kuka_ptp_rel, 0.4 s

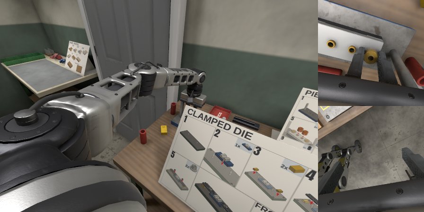R joints 101 -7 63 102 72 115 78, 305 -461 369, 0 0 -100, 0 -100 0, 110. L joints 81 41 -97 44 95 -77 -162, 565 406 72, 0 0 -100, -27 96 0, 25. Torso joints 483. Base. Head 52 36. Camera 94 69 523, 50 64 -58, 79 -62 0

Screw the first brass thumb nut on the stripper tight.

L: PTP_REL {A1 -0.06, A2 -0.02, A3 -0.08, A4 0.32, A5 -0.39, A6 0.32, A7 1.28}
L: GRIP(38.7)
